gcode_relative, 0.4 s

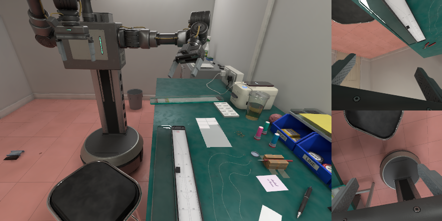R 449 85 1049, 0 0 -100, 0 -100 0, 110. L 530 518 1011, 64 -39 -66, 69 68 26, 110. Camera 1150 433 1182, -88 4 -48, 3 100 3

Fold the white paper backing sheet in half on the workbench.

T2 G91 G1 X33.0 Y37.8 Z-109.3 A15.3 B14.3 C-9.2 S110.0
